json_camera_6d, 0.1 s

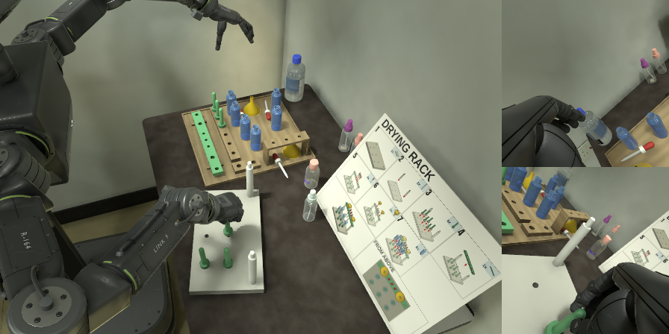R -57 121 930, 4 60 80, 77 -52 36, 2, tips 12 31 104, 22 47 106, 6 45 105, -9 36 47, -18 35 43. L -47 -358 1137, 13 70 70, -97 25 -7, 81, tips 13 10 103, 18 -89 104, 3 -90 105, -11 -90 102, -24 -88 86. Base. Camera 875, -1 -67 -75
{"right": {"position": [-0.057, 0.121, 0.930], "rotation": [-0.633, -0.601, 0.488, 0.773, -0.524, 0.357], "gripper": 0.002, "thumb": [0.012, 0.031, 0.104], "index": [0.022, 0.047, 0.106], "middle": [0.006, 0.045, 0.105], "ring": [-0.009, 0.036, 0.047], "little": [-0.018, 0.035, 0.043]}, "left": {"position": [-0.047, -0.358, 1.137], "rotation": [0.226, 0.664, -0.713, -0.966, 0.250, -0.073], "gripper": 0.081, "thumb": [0.013, 0.010, 0.103], "index": [0.018, -0.089, 0.104], "middle": [0.003, -0.090, 0.105], "ring": [-0.011, -0.090, 0.102], "little": [-0.024, -0.088, 0.086]}, "base": [0.000, 0.000, 0.000]}

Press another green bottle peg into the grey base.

{"right": {"position": [-0.056, 0.123, 0.933], "rotation": [-0.633, -0.601, 0.488, 0.773, -0.525, 0.357], "gripper": 0.000, "thumb": [0.016, 0.043, 0.100], "index": [0.018, 0.036, 0.102], "middle": [0.005, 0.043, 0.103], "ring": [-0.009, 0.036, 0.047], "little": [-0.018, 0.035, 0.043]}, "left": {"position": [-0.048, -0.358, 1.137], "rotation": [0.225, 0.663, -0.713, -0.965, 0.250, -0.073], "gripper": 0.081, "thumb": [0.013, 0.010, 0.103], "index": [0.018, -0.089, 0.104], "middle": [0.003, -0.090, 0.105], "ring": [-0.011, -0.090, 0.102], "little": [-0.024, -0.088, 0.086]}, "base": [0.000, 0.000, 0.000]}
